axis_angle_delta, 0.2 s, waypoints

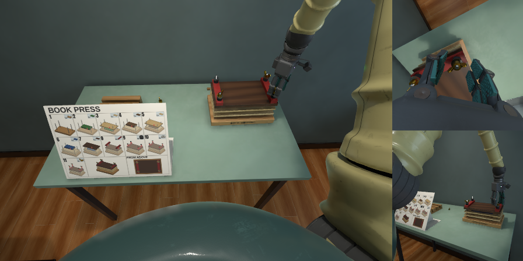R 663 -519 192, 0 0 -100, -61 79 0, 54. Head -14 52. Camera 123 -20 722, 60 -15 -78, -25 -97 0

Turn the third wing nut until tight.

position: 0.2 0.0 0.0; rotation: 0.00 0.00 1.00 25.9
